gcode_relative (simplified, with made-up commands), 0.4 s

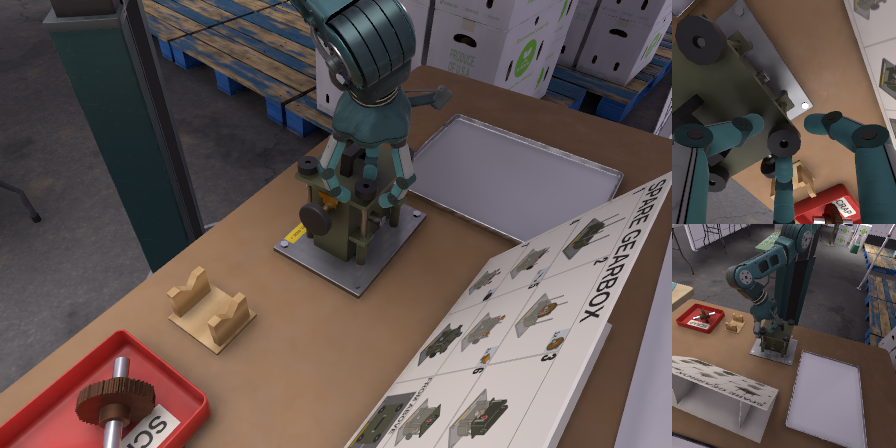R 257 -431 165, 0 0 -100, -37 -93 0, 46, tips 0 -31 152, 27 15 152, -27 16 152. Base. Camera 120 -893 571, 14 69 -70, 98 -19 1

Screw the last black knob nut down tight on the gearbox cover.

G91 G1 X0.0 Y0.0 Z0.0 A0.0 B0.0 C0.0 S22.7
M100 (thumb) 0.0 12.1 0.0
M100 (index) -10.8 -6.4 -0.1
M100 (middle) 11.6 -7.5 0.1
